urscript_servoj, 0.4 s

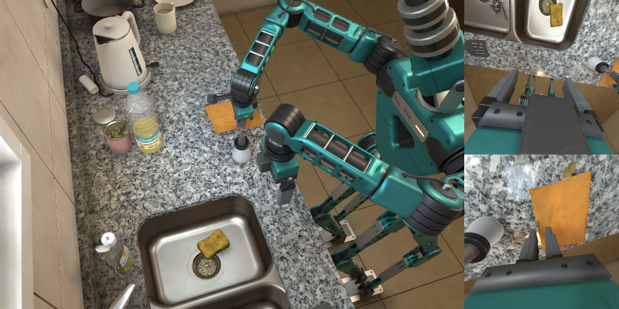R joints 109 46 -112 98 -85 88 51, 471 -270 950, -1 -19 -98, -4 -98 19, 18. L joints 122 17 -103 70 -60 98 -129, 497 79 1136, 0 0 -100, 0 -100 0, 94. Torso joints 171. Camera 728 509 1929, -16 -55 -82, -96 29 -1
servoj([1.8946, 0.8062, -1.9633, 1.7040, -1.4864, 1.5419, 0.8885]) # right
rq_move(206) # right
servoj([2.1360, 0.2934, -1.8015, 1.2162, -1.0465, 1.7099, -2.2448]) # left
rq_move(0) # left
set_torso([0.171])

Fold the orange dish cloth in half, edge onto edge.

servoj([2.0140, 0.8646, -1.8802, 1.6480, -1.3377, 1.6466, 0.7791]) # right
rq_move(78) # right
